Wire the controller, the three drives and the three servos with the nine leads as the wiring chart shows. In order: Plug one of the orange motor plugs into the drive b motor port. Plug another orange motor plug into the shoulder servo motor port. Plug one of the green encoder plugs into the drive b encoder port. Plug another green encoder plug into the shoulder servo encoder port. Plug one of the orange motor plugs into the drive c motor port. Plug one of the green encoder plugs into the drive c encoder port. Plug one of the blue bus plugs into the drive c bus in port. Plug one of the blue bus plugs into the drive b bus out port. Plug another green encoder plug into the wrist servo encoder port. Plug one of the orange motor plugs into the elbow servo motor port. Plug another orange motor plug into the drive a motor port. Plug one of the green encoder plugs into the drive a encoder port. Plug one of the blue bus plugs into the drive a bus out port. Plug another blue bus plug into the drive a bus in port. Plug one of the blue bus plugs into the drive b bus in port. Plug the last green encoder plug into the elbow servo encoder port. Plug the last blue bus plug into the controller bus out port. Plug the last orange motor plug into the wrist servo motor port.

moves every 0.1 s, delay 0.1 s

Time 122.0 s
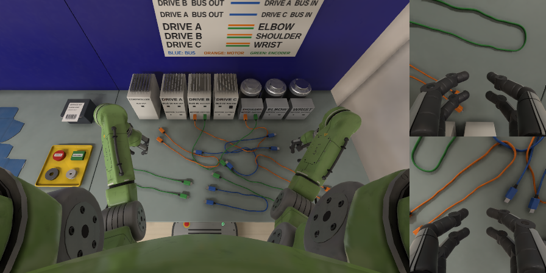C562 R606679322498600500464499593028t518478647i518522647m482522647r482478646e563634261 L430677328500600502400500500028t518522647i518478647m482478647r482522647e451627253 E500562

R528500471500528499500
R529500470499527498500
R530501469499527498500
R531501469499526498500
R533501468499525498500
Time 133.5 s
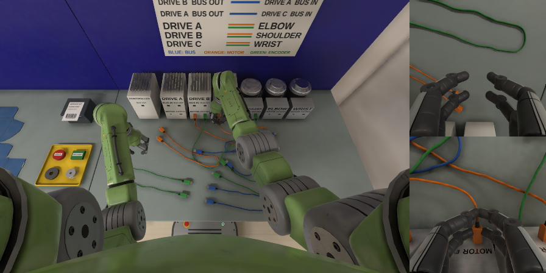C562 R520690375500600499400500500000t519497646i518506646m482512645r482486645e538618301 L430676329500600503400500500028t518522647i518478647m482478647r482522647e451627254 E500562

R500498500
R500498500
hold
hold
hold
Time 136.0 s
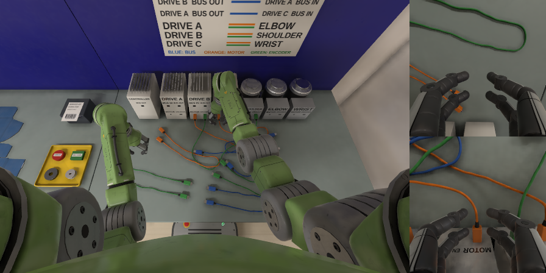C562 R520688372500600500400500500029t519477646i518522646m482523646r482477646e539619297 L430677328500600502400500500028t518522647i518478647m482478647r482522647e451627252 E500562

R504475465
R514480457500500500500
R529487459
R541494464
R547498469499500499500
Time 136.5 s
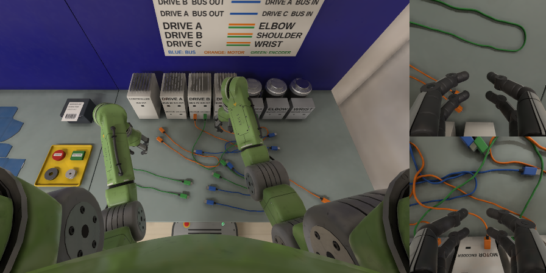C562 R527678356499600501400499500029t519477646i518522646m482523647r482477647e544624280 L431677328500600502400500500028t518522647i518478647m482478647r482522647e451627253 E500562

R549499471
R549499472
R549499472500500500500
R549499472
R550499471
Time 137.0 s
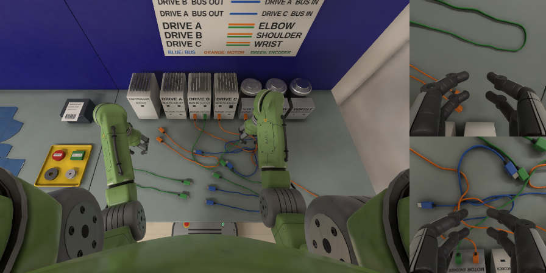C562 R555677339499600502400499499029t519477646i518522646m482523647r482477647e552626263 L430677328500600502400500500028t518522647i518478647m482478647r482522647e451627253 E500562

R549499472
R540500477
R526500485e501496492
R514500492e500496496
Re500499498
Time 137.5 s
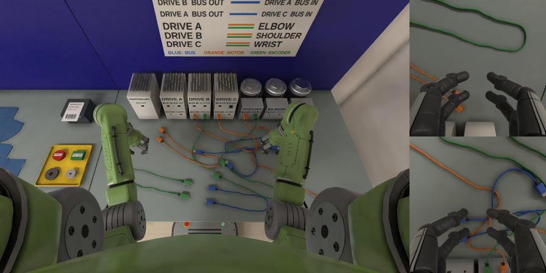C562 R575677328499600502400499499029t519477646i518522646m482523647r482477647e554626254 L430677328500600502400500500028t518522647i518478647m482478647r482522647e451628253 E500562

R500501498500500499500
R500499499
hold
B500505500
R500500499 B499517500
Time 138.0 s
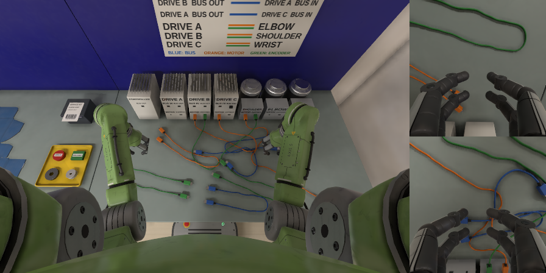C562 R575677328500600502400500499029t519477646i518522646m482523647r482477647e554626253 L430677328500600502400500500028t518522647i518478647m482478647r482522647e451627253 E500562

B497531500
B496541500
B496543500
B496538500
B497527501
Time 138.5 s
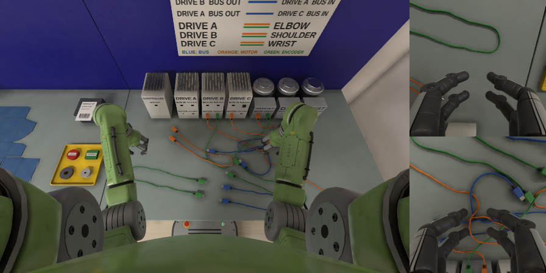C562 R575677328500600502400500499029t519477646i518522646m482523647r482477647e557626253 L430678328500600502400500500028t518522647i518478647m482478647r482522647e454627253 E500562

hold
hold
hold
hold
hold
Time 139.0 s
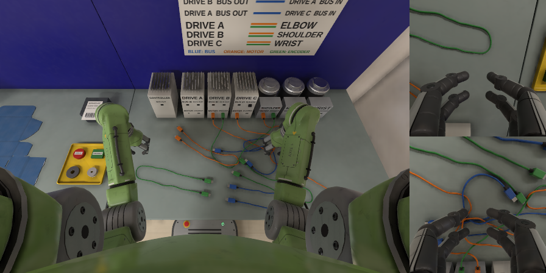C562 R575678328499600502400499500029t519477646i518522646m482523647r482477647e552626253 L430677328499600502400499500028t518522647i518478647m482478647r482522647e449627253 E500562

hold
hold
hold
hold
hold
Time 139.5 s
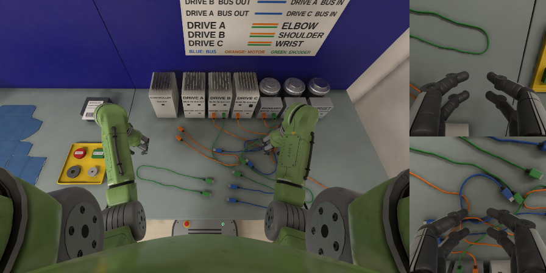C562 R576677328500600502400500499029t519477646i518522646m482523647r482477647e555626253 L431678328500600502400500500028t518522647i518478647m482478647r482522647e452627253 E500562

L514499506500504500500
L525500512500510500500
L532501517500516500500
L535501518500519500500
L539501509500522499500
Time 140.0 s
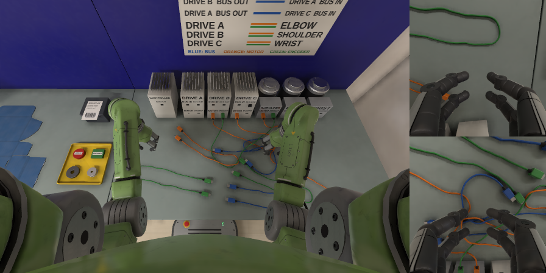C562 R575678328500600502400500499029t519477646i518522646m482523647r482477647e554626253 L439678333500600502401499514028t518522647i518478647m482478647r482522647e451627257 E500562

L541500497501524499500
L541500490501525499500
L539500488500525500500
L537500487500525500500
L536501486500525499500
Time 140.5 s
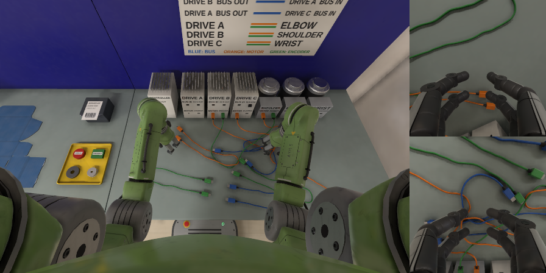C562 R575678328500600502400500499029t519477646i518522646m482523647r482477647e554626253 L461678333500600502417499556028t518522647i518478647m482478647r482522647e454628256 E500562

L535501485500526499500
L534500484500526499500
L533500481499526499500
L533501479499525499500
L532501477500525499500
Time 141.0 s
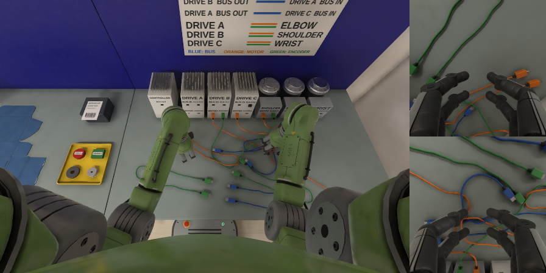C562 R575678328500600502400500499029t519477646i518522646m482523647r482477647e554626253 L482679323501600501457499590028t518522647i518478647m482478647r482522647e455629251 E500562

L531500474500525499500
L526501468500524499500
L523501464499523500500
L526502464499522500500
L530502468499520499500
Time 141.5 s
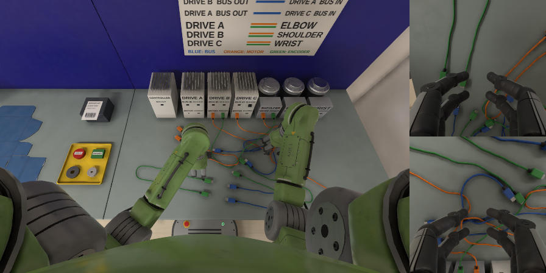C562 R575678328500600502400500499029t519477646i518522646m482523647r482477647e554626253 L498679307501600501502499600028t518522647i518478647m482478647r482522647e453630246 E500562

L525503478499513499500
L518502489500507499500
L509502496
hold
hold
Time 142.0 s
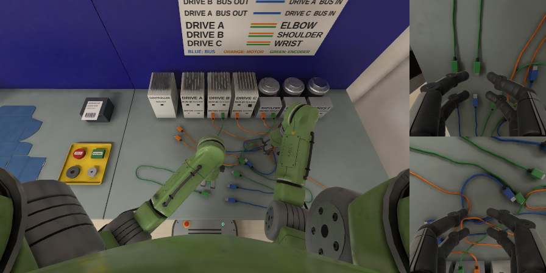C562 R575678328500600502400500499029t519477646i518522646m482523647r482477647e554626253 L508681299502600500520499598028t518522647i518478647m482478647r482522647e453630245 E500562

hold
hold
hold
L494506500500501500500
Re500499500 L489514502e496509496
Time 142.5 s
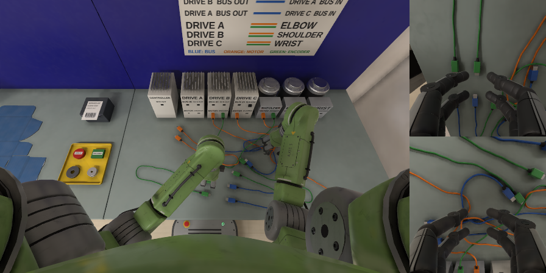C562 R575678328500600502400500499029t519477646i518522646m482523647r482477647e554626254 L508681300503600500520499598028t518522647i518478647m482478647r482522647e453630245 E500562

L485520502
L483523502
L486524502500501500500
L492522501
L496518500
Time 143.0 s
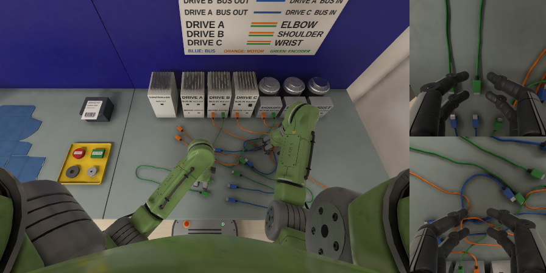C562 R575677328500600502400500499029t519477646i518522646m482523647r482477647e554625254 L500692301502600499521500598028t518522647i518478647m482478647r482522647e450634242 E500562

L499515499
L500511499
L500507499
hold
hold
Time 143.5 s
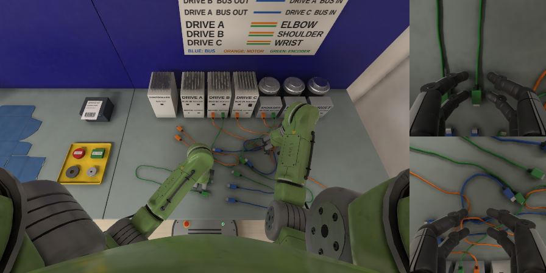C562 R575677328500600502400500499029t519477646i518522646m482523647r482477647e554625253 L500699301502600499521500598028t518522647i518478647m482478647r482522647e450636242 E500562

hold
Lt500495500i500506500m500505500r500495500
L499500499
Lt500494500i500506500m500505500r500495500
Lt500494500i500506500m500505500r500495500
Lt500495500i500506500m500505500r500495500
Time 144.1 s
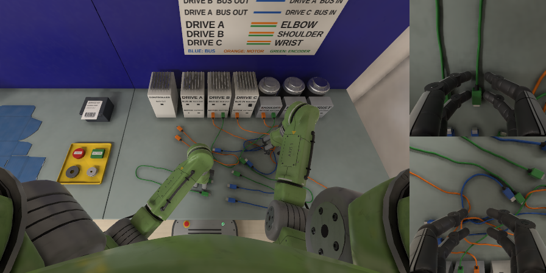C562 R575677328500600502400500499029t519477646i518522646m482523647r482477647e554625253 L500699301502600500521500598017t518516647i518483647m482483647r482517647e450636242 E500562

Lt500495500i500506500m500505500r500495500
Lt500495500i500506500m500501500r500499500
Lt500495500i500506500
Lt500495499i500506499m500500499r500500499
Lt500499500i500502499m500503499r500497499
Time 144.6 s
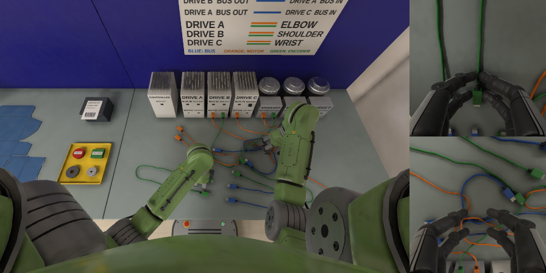C562 R575677328500600502400500499029t519477646i518522646m482523647r482477647e554625253 L500699301502600500521500598001t518509647i518492647m482484647r482516647e450636242 E500562

Lt500487494i500519490m500521491r500479491
Lt500476486i500534478m500536480r500464480
Lt500469478i500543465m500545468r500455468
Lt500470479i500542466
Lr500456469
Li500541467m500544469
Lt501473482
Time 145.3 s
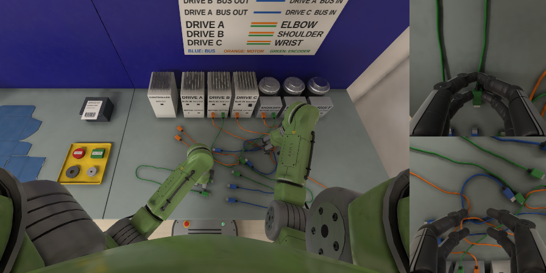C562 R575677328500600502400500499029t519477646i518522646m482523647r482477647e554625253 L500699301502600500521500598000t518504644i518496646m482487646r482513646e450636241 E500562

hold
hold
L500490499
L499479500500499500500
L497469508500496500500
L494464516500493500500
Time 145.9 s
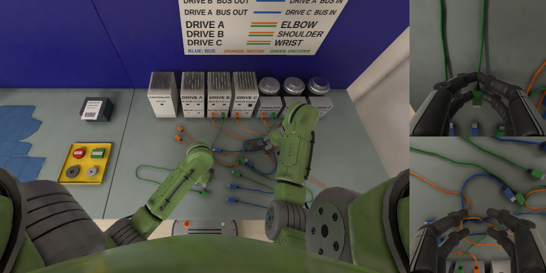C562 R575677328500600502400500499029t519477646i518522646m482523647r482477647e554625253 L500696301502600500521500598000t519504645i518495646m482487646r482513646e450635241 E500562

L492468521500485500500
L491478523500477500500
L491483523500473501500
L492485521500472501500
L493487520500472500500
